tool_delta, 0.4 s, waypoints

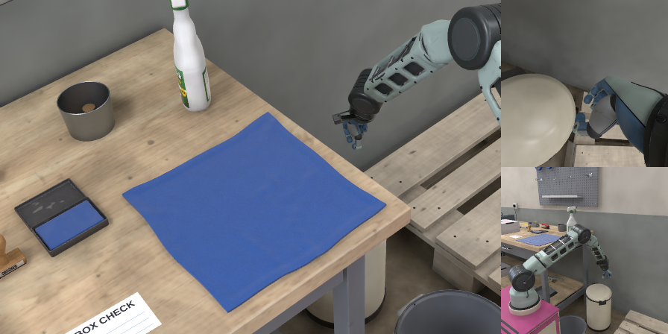R 127 1325 1462, 3 97 -24, -26 24 94, 12, tips 14 22 91, 14 57 91, 5 37 62, -8 34 56, -18 33 50. Camera 1852, -7 68 73, 100 10 0

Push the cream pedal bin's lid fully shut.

R499429446500500500535t499475512i499530513m500500500r500500499l500500500
